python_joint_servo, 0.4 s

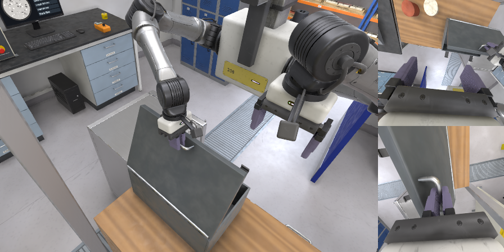R joints 117 9 -118 87 -61 59 -23, 545 38 479, 8 18 -98, 100 -2 8, 10. L joints 121 42 -90 76 109 -115 39, 542 304 717, 0 0 -100, 0 -100 0, 94. Torso joints 630. Base. Camera 894 354 1024, -56 -44 -70, -65 75 5
right.servo_j([2.040, 0.165, -2.062, 1.527, -1.060, 1.027, -0.407])
right.gripper.move(0.010)
left.servo_j([2.111, 0.734, -1.569, 1.333, 1.898, -2.010, 0.674])
left.gripper.move(0.094)
torso.move(0.630)
base.move(0.000, 0.000, 0.000)

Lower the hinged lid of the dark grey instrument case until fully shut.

right.servo_j([2.143, 0.143, -2.182, 1.921, -1.279, 0.776, -0.029])
right.gripper.move(0.008)
